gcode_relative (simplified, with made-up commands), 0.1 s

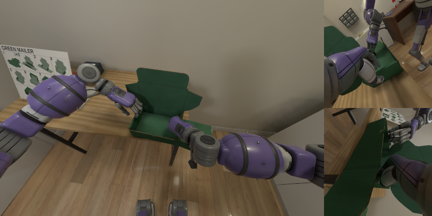R 427 -83 842, 66 -27 -71, 46 88 10, 0, tips 11 47 121, 16 58 127, 7 45 63, -10 43 56. L 449 139 892, -3 -14 -99, 23 96 -14, 31, tips 15 -24 124, 21 -69 125, 4 -69 125, -12 -70 121. Base. Head 0 52. Camera 161 0 1306, 62 0 -79, 0 -100 0

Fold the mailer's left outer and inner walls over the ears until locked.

T2 G91 G1 X0.2 Y1.0 Z-5.5 A0.0 B0.0 C0.0 S30.0
